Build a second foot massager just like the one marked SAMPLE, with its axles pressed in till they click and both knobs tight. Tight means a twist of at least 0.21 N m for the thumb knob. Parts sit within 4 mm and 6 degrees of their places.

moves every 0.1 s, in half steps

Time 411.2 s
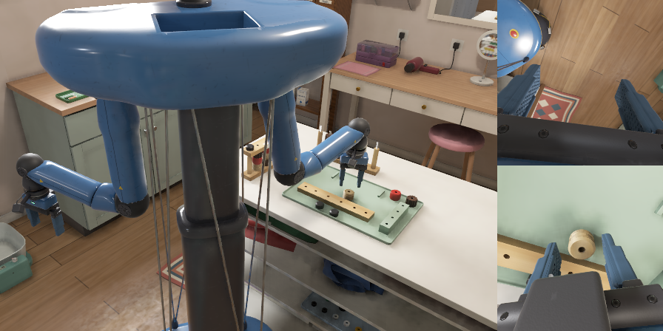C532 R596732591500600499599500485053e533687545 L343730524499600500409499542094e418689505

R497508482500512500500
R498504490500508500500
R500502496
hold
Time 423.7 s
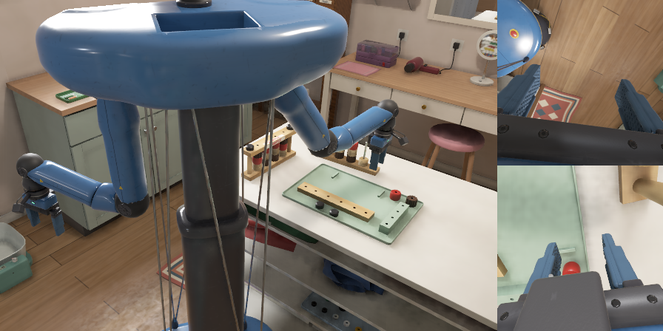C532 R626722610501600499560500580054e561672566 L343730524499600500409499542094e418689505

R545530434500504500500
R543528438
R541526442500502500500
R536526446
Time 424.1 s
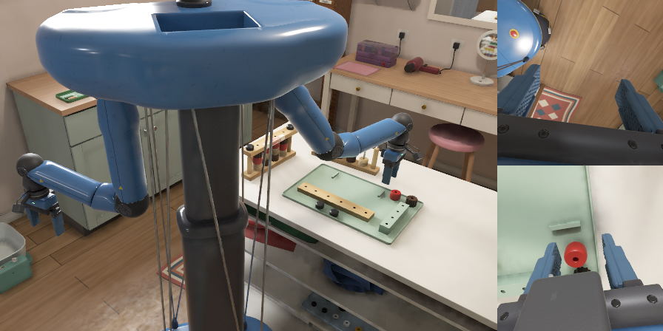C532 R636729596500600500562500578054e564671560 L343730524499600500409499542094e418689505

R530522455500502498500
R524518465500504498500
R517512477
R511506486
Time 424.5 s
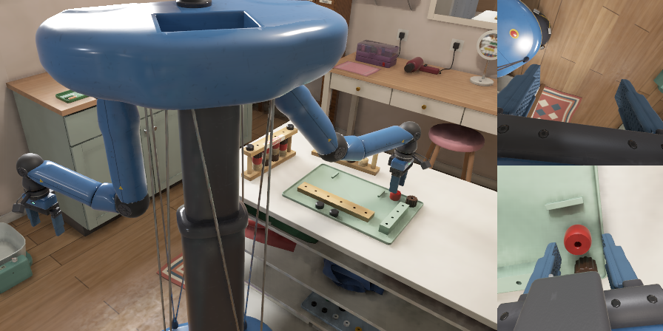C532 R640733589501600500563500577054e567671557 L343730524499600500409499542094e418689505

hold
R502500498
hold
hold
R500504500
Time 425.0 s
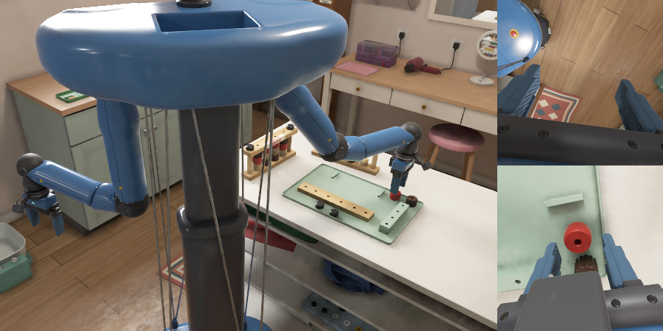C532 R641733589501600500563500577054e567670557 L343730524499600500409499542094e418689505

R498510500
R496518500
R496524500
R496526498
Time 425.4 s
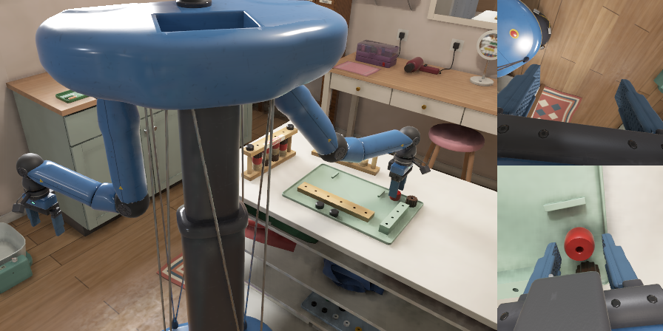C532 R640737589501600499563500577054e567671557 L343730524499600500409499542094e418689505

R496524498
R496520498
R500512500
R500506500
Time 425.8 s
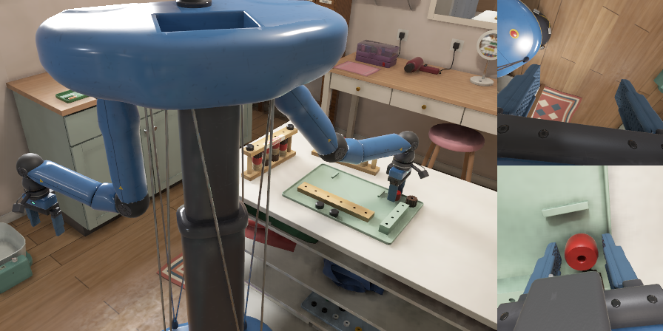C532 R640741588501600499563500577054e567671557 L343730524499600500409499542094e418689505

hold
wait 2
R500500500500500500460
R500500500500500500460
R500498500500500500460
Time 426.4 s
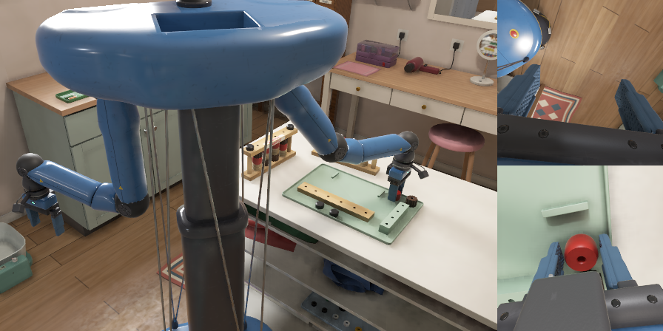C532 R640741589501600499563500577040e567671557 L343730524499600500409499542094e418689505

R500498500500500500460
R500500500500500500490
R500500500500500500490
R500500500500500500490
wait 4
R500492500
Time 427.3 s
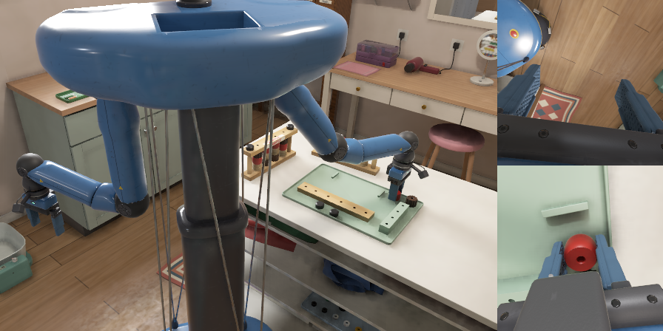C532 R640741589501600499563500577038e567671557 L343730524499600500409499542094e418689505

R500482500
R500470500
R498462502
R496460504
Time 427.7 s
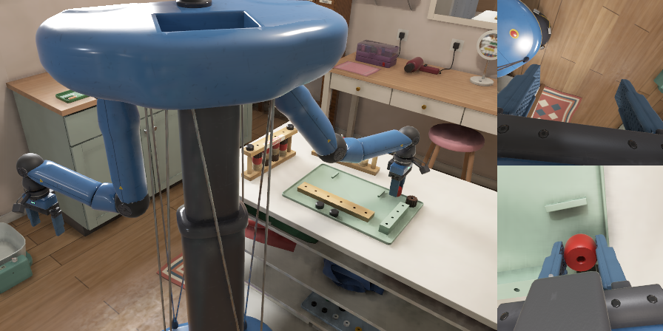C532 R640735589501600500563500577038e566671556 L343730524499600500409499542094e418689505

R494464508
R489474516
R483482525500498500500
R476486539
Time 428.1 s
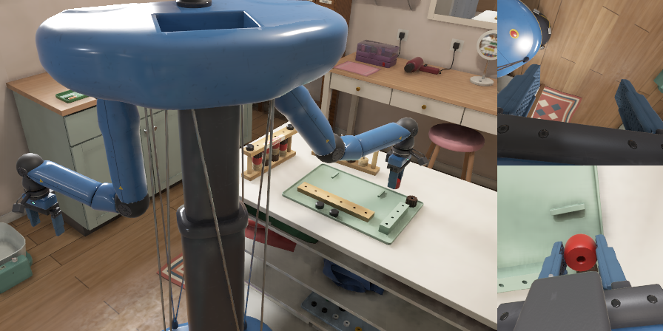C532 R637729592501600500563500578038e565672557 L343730524499600500409499542094e418689505

R470488551500496500500
R463484560
R459480568500496502500
R459474568
